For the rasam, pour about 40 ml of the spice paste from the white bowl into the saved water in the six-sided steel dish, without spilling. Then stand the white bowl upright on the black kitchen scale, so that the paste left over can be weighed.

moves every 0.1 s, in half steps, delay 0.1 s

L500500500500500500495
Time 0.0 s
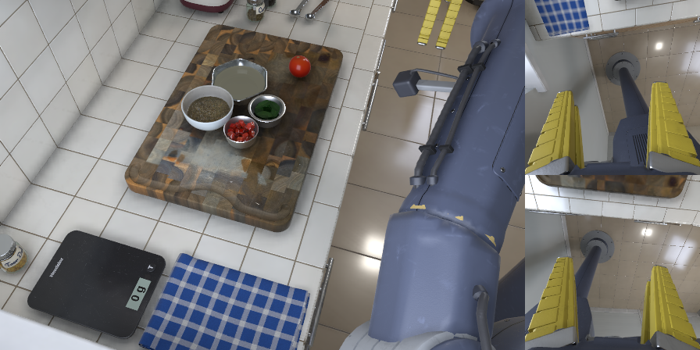C555 R577630421500600500533500595110e607601496 L564631339500600500533500595110e528591263

L498502502
L494504504500500500489
L488506510500498500500
L483508515502498502483
L477514521502496502500
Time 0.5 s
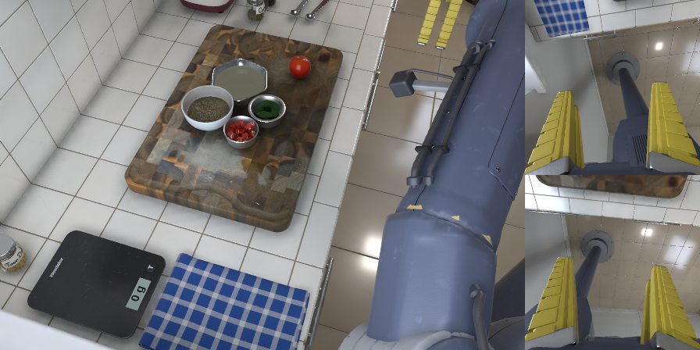C555 R577630421500600500533500595110e607601496 L563632340500600500532500595110e528592263

L471518525502496504478
L463522531502494504500
L459524536502494504481
L452530540504494504500
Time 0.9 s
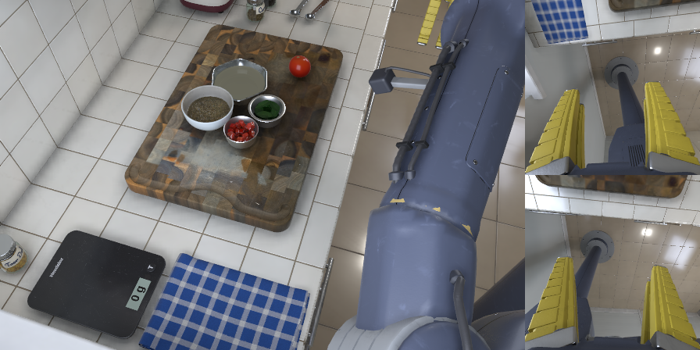C555 R577630421500600500533500595110e607601496 L556636346498600501528499596085e527594267

L448532544504494504493
L444532548504492506500
L440534552504492506493e489524532
L438536554504492506500e489528534
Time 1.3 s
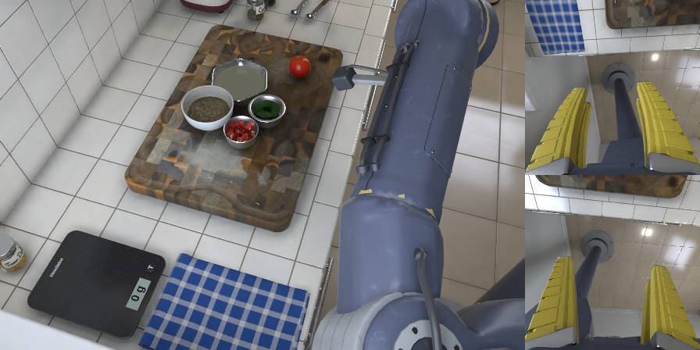C555 R577630421500600500533500595110e607601496 L545643356495600503523498597075e525598273

L434540554504492506494
L432540557506490508500
L430542561506490508493
L428542561506490508500
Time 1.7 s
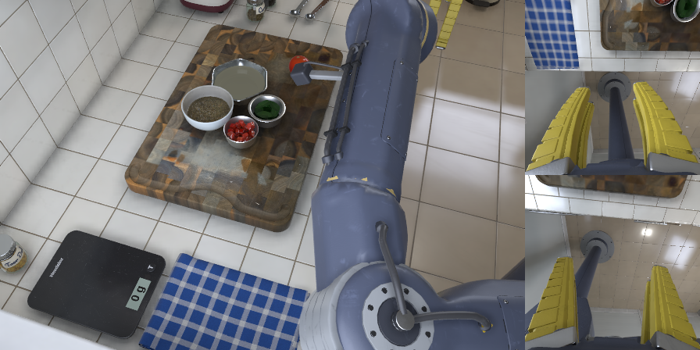C555 R577630421500600500533500595110e607601496 L532650366492600505518497598067e523602279

L426542563506490508493
L426542561506490508500e494536550
L428544561506490508493e496538552
L428544563506492508500e498536556
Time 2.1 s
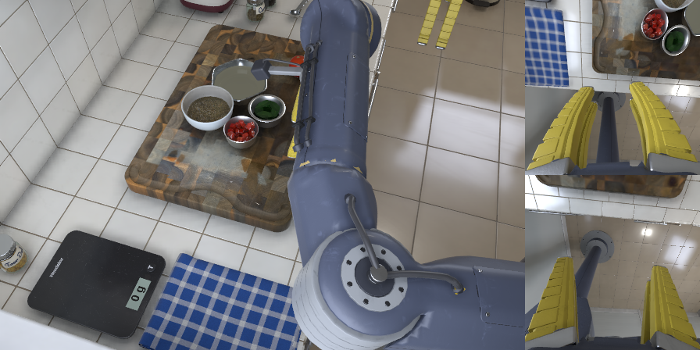C555 R577630421500600500533500595110e607601496 L517659379487599507511495599056e522608290

L428540563506492508493e502532558
L430540561506490508500e504532558
L434540560506490508493e506532560
L436540558504492508500e508532560
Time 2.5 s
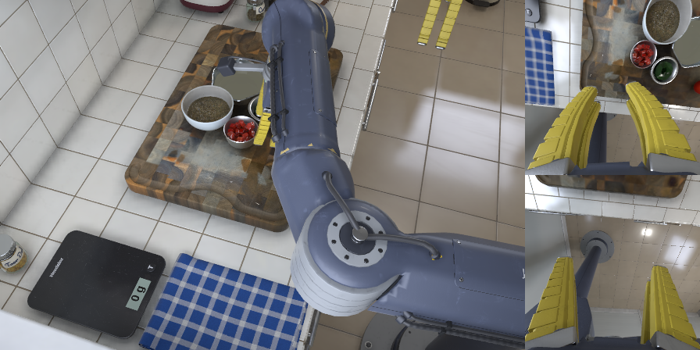C555 R577630421500600500533500595110e607601496 L500669394481598509503492600043e523616305

L438536556504492506493
L440536552506492506500
L442532548506492508500
L446532544504492508500
